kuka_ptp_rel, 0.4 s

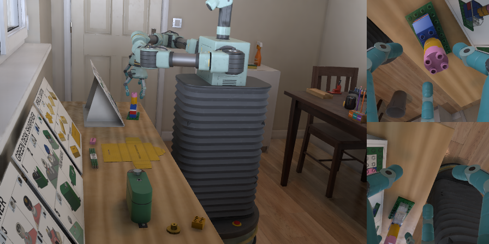R joints 96 77 -93 119 -127 114 17, 385 -410 153, 2 -3 -100, -98 21 -2, 76, tips 0 -46 147, 39 23 146, -40 23 147. L joints 88 -14 -89 81 -133 113 51, 409 -179 123, 6 2 -100, 99 -13 5, 76, tips 0 46 147, 40 -23 147, -39 -23 147. Torso joints 259. Base. Camera 686 1840 598, -25 -92 -29, -97 24 7

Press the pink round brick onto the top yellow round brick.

R: GRIP(76.6)
L: PTP_REL {A1 4.31, A2 1.58, A3 2.27, A4 2.26, A5 2.65, A6 2.80, A7 -0.25}
L: GRIP(76.3)
